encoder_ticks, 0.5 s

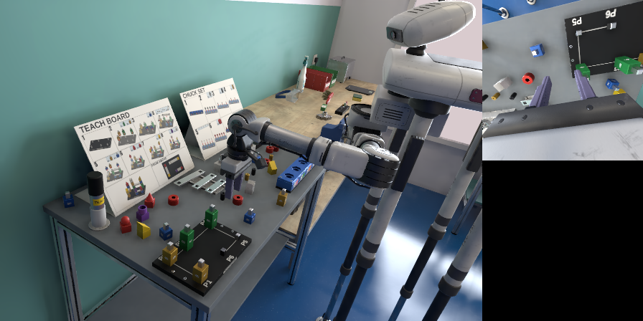R joints -101 100 84 108 79 92 -1, 571 341 1018, 1 0 -100, 12 99 0, 46. Torso joints 673. Base. Camera 304 1162 1579, 26 -85 -47, -93 -35 12
902,3185,3006,3272,2945,3096,2040,46,673,0,0,2048

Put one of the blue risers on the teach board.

817,3160,3039,3459,2982,3049,1923,46,673,0,0,2048
